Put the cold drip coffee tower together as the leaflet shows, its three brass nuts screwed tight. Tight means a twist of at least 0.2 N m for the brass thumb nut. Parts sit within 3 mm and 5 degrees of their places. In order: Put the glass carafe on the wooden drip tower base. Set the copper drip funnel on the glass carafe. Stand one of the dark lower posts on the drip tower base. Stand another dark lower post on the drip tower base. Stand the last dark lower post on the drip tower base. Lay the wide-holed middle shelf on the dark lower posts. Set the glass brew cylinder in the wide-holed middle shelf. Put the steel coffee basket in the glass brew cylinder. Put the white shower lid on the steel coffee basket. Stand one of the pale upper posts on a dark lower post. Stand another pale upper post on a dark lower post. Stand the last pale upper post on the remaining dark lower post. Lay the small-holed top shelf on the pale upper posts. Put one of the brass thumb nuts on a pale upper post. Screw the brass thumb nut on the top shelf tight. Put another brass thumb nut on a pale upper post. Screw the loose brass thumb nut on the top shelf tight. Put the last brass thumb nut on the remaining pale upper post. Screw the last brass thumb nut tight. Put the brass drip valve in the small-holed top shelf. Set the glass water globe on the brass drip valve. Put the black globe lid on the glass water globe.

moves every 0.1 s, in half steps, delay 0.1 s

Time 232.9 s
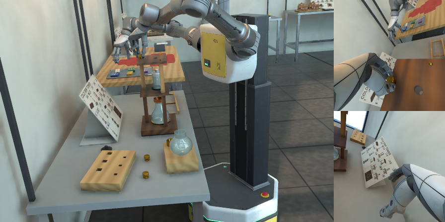C520 R426601765500600500435500424089t510499633i526604635m507604635r489544571e510570835 L462578673499600498565499424018t516467634i525433635m507433635r489455561e528518581

L503500497503606497500t501487497
L504500502500608497500t501487497
L504500502500610497500t501487496e426562573
L504500502500612497500t501487496
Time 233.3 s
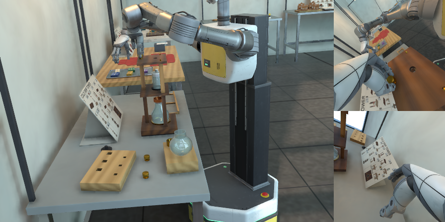C520 R426601765500600500435500424089t510499633i526604635m507604635r489544571e511570836 L462578672499600499493499400018t516467634i525433635m507433635r489453560e514541583

L503502500500604497500t501487496e442520596
L503500500499590499500t500487497
L504500499499564499500t500487497e471498569
L504500499499530499500t500487497
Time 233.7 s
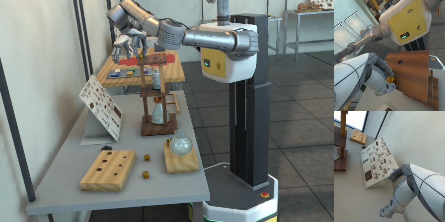C520 R426601765500600500435500424089t510499633i526604635m507604635r489544571e511570835 L462578673499600501427500432018t516467634i525432635m507433635r489453560e503546600

L504500499t500487496
Lt500487496
Lt500487496
L503498500499488499500t500493498i500503499m500503499
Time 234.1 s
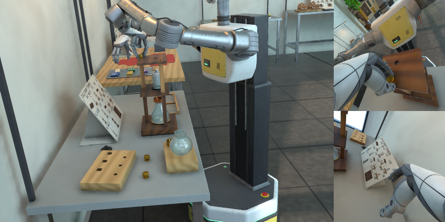C520 R426601765500600500435500424089t510499633i526604635m507604635r489544571e510570835 L462578673500600501419500442018t516467634i525432635m507433635r489453560e501546604

L503496500500466500500t500500501i500501500m500501500
L504494499499438501500t500501500i500499500m500499500
L506494497499408501500e545478422
L504496496501392501500t500500499i500498500m500499500e562462411
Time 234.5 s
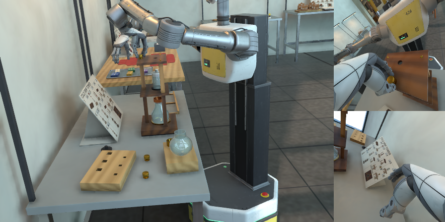C520 R426601765500600500435500424089t510499633i526604635m507604635r489544571e511570836 L462578673500600499435499424020t515469635i525432635m507433635r489453560e504545598

L504498496503388500500m500498500
L504498499504388502500t500503500i500497500m500497500e574430438
L503498500503390503500m500497500
L506496500503394503500t500502500i500499500m500497500r500501502
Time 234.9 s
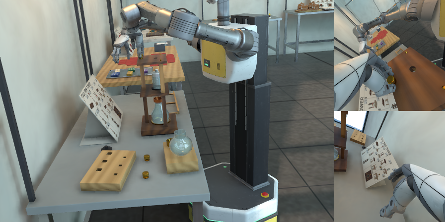C520 R426601765500600500435500424089t510499633i526604635m507604635r489544571e511570836 L462578672501600498511498401023t515470634i525430635m507430635r489453560e518533582

L506496500503400503500i500499500r500502505
L506496500503402503500r500503507
L506498500500402503500r500502507
L504498499500398503500i500499500m500499500r500501505
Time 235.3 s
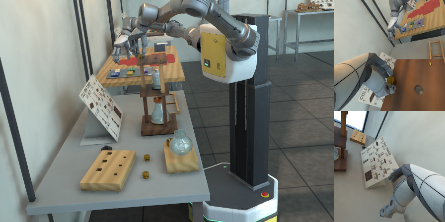C520 R426601765500600500435500424089t510499633i526604635m507604635r489544571e510570836 L462578673501600500577499436028t515472634i525428635m507427635r489456565e531512584

L501498499500394503500r500500503e496440583
L501498499499390501500r500500502
L501496501497386503500
L501496501497386503500e484456634
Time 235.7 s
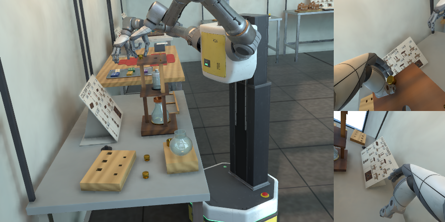C520 R426601765500600500435500424089t510499633i526604635m507604635r489544571e510570835 L462578672501600501600498508029t515472634i525427635m507427635r489457570e532499600

L503496500496386501500
L504496499497388500500
L504498499497406500500e480500607
L504498499497430500500
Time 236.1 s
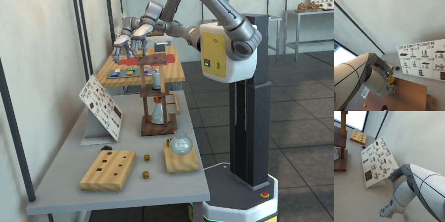C520 R426601765500600500435500424089t510499633i526604635m507604635r489544571e510570835 L462578673500600502560499580029t515472634i525427635m507427635r489457571e528492626

L504498499497458500500
hold
hold
hold
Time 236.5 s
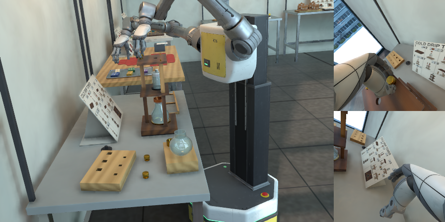C520 R426601765500600500435500424089t510499633i526604635m507604635r489544571e510570835 L462578673500600501529499596029t515472634i525427635m507427635r489457571e527493636

L503498500499488501500
L503498500500480500500t500497500i500503500m500504500
L503498500500484500500t501496500i500504500
Lm500504500
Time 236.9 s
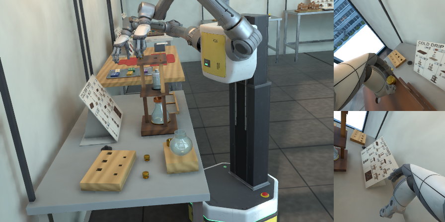C520 R426601765500600500435500424089t510499633i526604635m507604635r489544571e510570835 L462578673500600500522500597028t515471634i525427635m507427635r489457571e526494638

Lt500497500i500504500m500505500
L503498497500502500500t500497500i500504500
L504500499500508500500t500502500i500504500m500499500
L504504499500518500500t500498500i500500499m499501500
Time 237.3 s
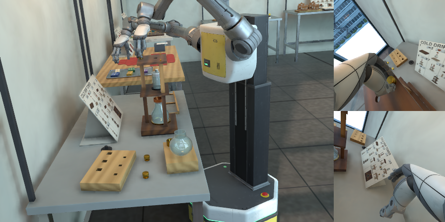C520 R426601765500600500435500424089t510499633i526604635m507604635r489544571e510570835 L462578673500600500520500598020t515469634i526432635m507432636r489457571e526494639

L503504500500540500500t501492498i500502499m499504498r500500499
L503502497500566500500t501488497i499503499m500506498r500500497
L503500497500588500500t501489497i499505499e516494421
L504500499501602501500t501489497m500506498r500500497
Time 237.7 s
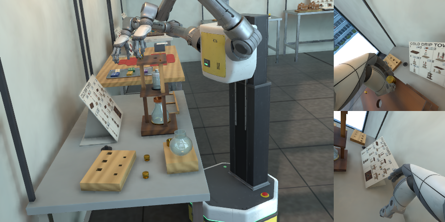C520 R426601765500600500435500424089t510499633i526604635m507604635r489544571e510570835 L462578673500600500548500588019t516467634i526432635m506432635r489457570e527493631

L504500499503608500500t501487496i499506498m499507497r500500497
L503500497503608500500t501487496r500500497e513536374
L503500497503610500500t501488496r500500497
L504498499503610500500t501488497m500506498r500499497e510554389
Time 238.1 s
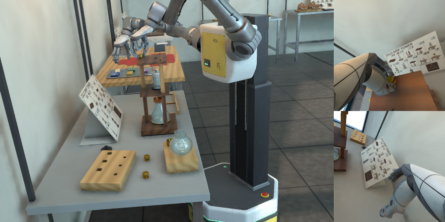C520 R426601765500600500435500424089t510499633i526604635m507604635r489544571e510570835 L462579673500600499596500529018t516467634i525433635m506433635r489457566e531496608

L503500497503608500500t501488497r500499497
L503500497503606500500t500487497r500499497
L501498499503600500500t500487497r500499498e486568439
L500500500503596500500t500487497e458610441
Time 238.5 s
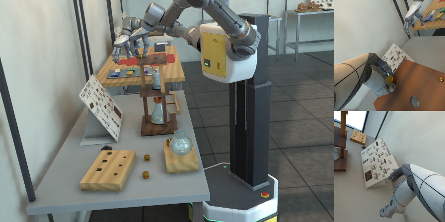C520 R426601765500600500435500424089t510499633i526604635m507604635r489544571e510570836 L463579673500600499587499451018t516467634i525433635m506433635r489455562e533507588

L501500499503598500500t500488497r500498499e438636454
L502500496501602499500t500488496
L501500499500606497500t500487496
L503500503502608496500t500487496
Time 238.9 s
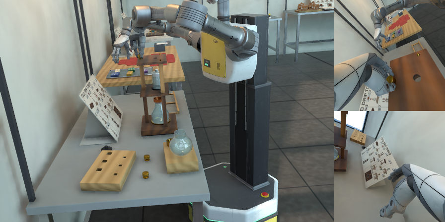C520 R426601765500600500435500424089t510499633i526604635m507604635r489544571e510570835 L462579672499600499532499405018t516467634i525433635m506433635r489454560e522530579

L504500502502610496500t500488497e426566570
L504500502500610497500t500488497
L504500502499604499500t500488497e441520597
L503500500499590499500t500487497e456502591
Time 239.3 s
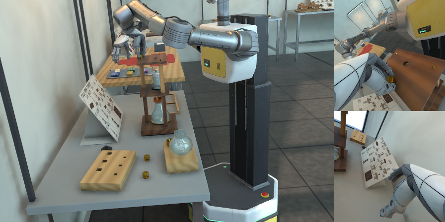C520 R426601765500600500435500424089t510499633i526604635m507604635r489544571e511570836 L462579672499600500454500411018t516467634i525433635m506433635r489453560e508545591

L504500499499564499500t500487496
L504500499499530499500t500488496
L504500499t499488496
Lt499488497
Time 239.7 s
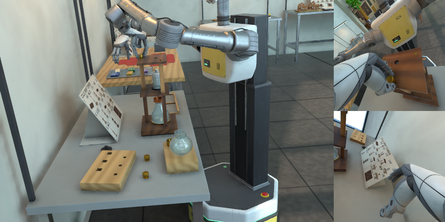C520 R426601765500600500435500424089t510499633i526604635m507604635r489544571e510570835 L462579673499600501419500442018t516467634i525432635m506433635r489453560e502546604

Lt499488497
L503498500499488499500t500494498i500503499m500503499
L503494500500466500500t500500499i500499500m500500501
L504492499500438500500t500501500m500499500e528486446
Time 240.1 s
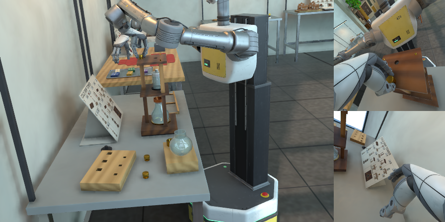C520 R426601765500600500435500424089t510499633i526604635m507604635r489544571e510570835 L462579673500600500421500439018t516467634i525433635m506433635r489453560e502545604

L506494497500408500500e546474421
L504496496501392501500i500499500m500499499
L503496497503388503500t500501500i500498500m500498500e570450420
L503496500503388503500t500502500i500497500m500497500
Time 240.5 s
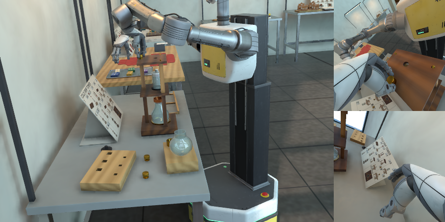C520 R426601765500600500435500424089t510499633i526604635m507604635r489544571e511570836 L462578672501600498470499405022t515469634i525431635m506431635r489453560e511540589

L504496502503390503500i500498500m500498500
L506496500503394503500m500498500r500501503e574390494
L504496499503400503500i500499500m500498500r500501506
L504496499503404503500t500501500r500501506
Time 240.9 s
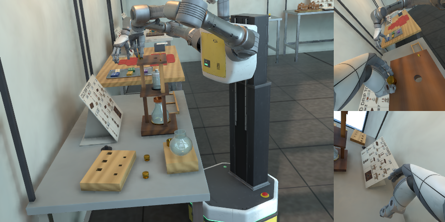C520 R426601765500600500435500424089t510499633i526604635m507604635r489544571e511570836 L462578673501600499549498413026t515471634i526428635m506428635r489454561e526521581

L506498500500404503500r500501506
L504498499500402503500m501500500r500502505
L503498500500398503500r500502504
L503498500500392503500i500499500e489446602
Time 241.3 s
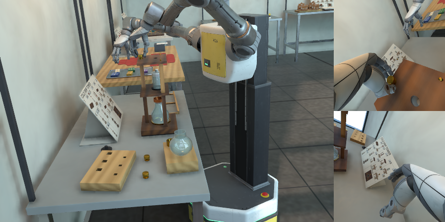C520 R426601765500600500435500424089t510499633i526604635m507604635r489544571e510570835 L462578672501600500594499467028t515471634i526428635m506427635r489456569e533503591

L501498501497388503500
L501496501497386503500e483456637
L503498500496386501500
L504498499497386500500
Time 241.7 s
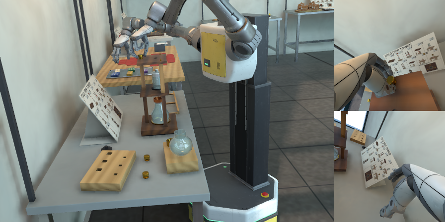C520 R426601765500600500435500424089t510499633i526604635m507604635r489544571e510570835 L462578673500600501588499547028t515472634i526427635m507427635r489457571e531493614

L504498499497404500500e480500613
L503496500497426500500
L504496499497456500500
L504498499497482500500
